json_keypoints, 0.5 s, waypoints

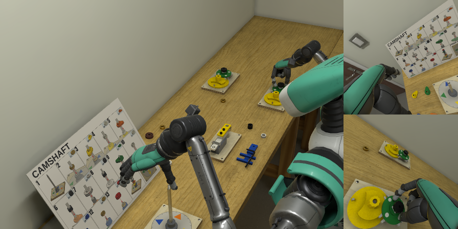R 441 -537 60, 1 -1 -100, 98 -21 1, 8, tips -2 30 125, 32 62 126, 7 45 70, -10 42 62, -22 41 55. L 408 433 303, 0 0 -100, -97 -26 0, 96, tips 15 12 123, 21 -106 124, 4 -106 125, -13 -107 122, -28 -104 102. Base. Camera -103 1050 1059, 47 -67 -57, -83 -55 -4
{"right": {"points": [440.5, -536.6, 180.0, 427.5, -534.3, 59.9, 455.2, -540.3, 60.1], "thumb": [-1.9, 30.3, 124.8], "index": [31.9, 62.4, 125.6], "middle": [6.8, 44.8, 69.6], "ring": [-9.9, 42.2, 61.6], "little": [-21.9, 40.8, 55.2]}, "left": {"points": [407.4, 432.8, 422.8, 351.6, 417.5, 302.8, 463.6, 447.6, 302.9], "thumb": [15.1, 12.0, 123.1], "index": [21.1, -105.7, 124.2], "middle": [4.0, -106.2, 125.3], "ring": [-12.5, -106.9, 121.5], "little": [-28.1, -104.4, 102.2]}, "base": [0.0, 0.0, 0.000]}

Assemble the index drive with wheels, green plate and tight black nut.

{"right": {"points": [440.4, -536.8, 179.7, 431.5, -535.3, 59.6, 451.1, -539.6, 59.8], "thumb": [8.2, 40.4, 124.8], "index": [24.9, 51.5, 123.6], "middle": [6.8, 44.7, 68.8], "ring": [-9.9, 42.2, 61.3], "little": [-21.4, 40.8, 54.3]}, "left": {"points": [407.5, 432.9, 422.8, 351.6, 417.6, 302.7, 463.7, 447.7, 302.8]}, "base": [0.1, 0.0, 0.000]}
